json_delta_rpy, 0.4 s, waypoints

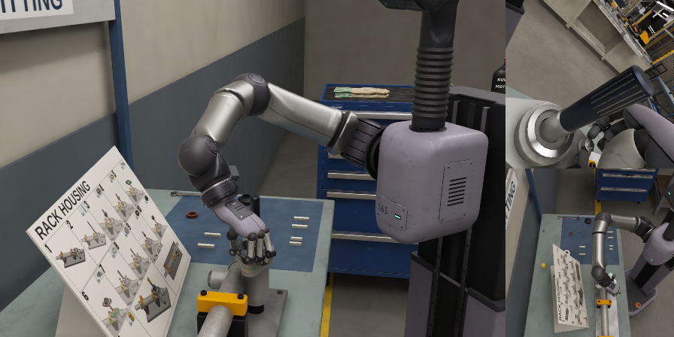R 443 28 136, 0 0 -100, -46 89 0, 9, tips 14 24 90, 15 55 91, 6 37 61, -8 34 54. Base. Camera 782 759 572, -41 -86 -31, -90 43 -1

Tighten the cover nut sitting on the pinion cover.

{"arm": {"position": {"x": -3.0, "y": 1.0, "z": -1.0}, "rotation": {"roll": -0.1, "pitch": 0.1, "yaw": 42.4}, "thumb": {"thumb_x": 0.1, "thumb_y": 0.4, "thumb_z": 0.0}, "index": {"index_x": 0.0, "index_y": 1.0, "index_z": 0.4}, "middle": {"middle_x": -0.9, "middle_y": -0.1, "middle_z": 1.6}, "ring": {"ring_x": 0.0, "ring_y": 0.0, "ring_z": 0.6}}, "base": {"forward": 0.1, "left": 0.1, "turn_left": 0.0}}
